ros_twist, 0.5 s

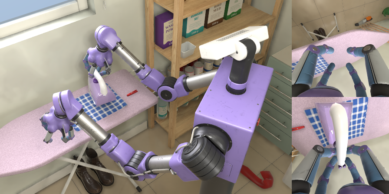R 769 -179 213, 35 2 -94, 93 11 35, 33, tips 0 -24 177, 29 3 177, 5 28 176, -20 -4 175. L 735 221 157, 41 2 -91, -6 100 -1, 64, tips 0 42 179, 42 0 179, 0 -42 179, -43 0 179. Camera -71 834 1255, 34 -64 -69, -89 -45 -2

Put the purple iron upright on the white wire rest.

right_twist: {linear: {x: -0.109, y: -0.185, z: -0.008}, angular: {x: 0.01, y: 0.00, z: 0.08}}
right_gripper: {position: 0.017}
right_thumb: {thumb_x: 0.000, thumb_y: 0.000, thumb_z: 0.000}
right_index: {index_x: 0.000, index_y: -0.002, index_z: 0.000}
right_middle: {middle_x: -0.004, middle_y: 0.000, middle_z: 0.000}
right_ring: {ring_x: 0.000, ring_y: 0.000, ring_z: 0.000}
left_twist: {linear: {x: 0.000, y: 0.000, z: 0.000}, angular: {x: 0.00, y: 0.00, z: 0.00}}
left_gripper: {position: 0.065}
left_thumb: {thumb_x: 0.000, thumb_y: 0.000, thumb_z: 0.000}
left_index: {index_x: 0.000, index_y: 0.000, index_z: 0.000}
left_middle: {middle_x: 0.000, middle_y: 0.000, middle_z: 0.000}
left_ring: {ring_x: 0.000, ring_y: 0.000, ring_z: 0.000}
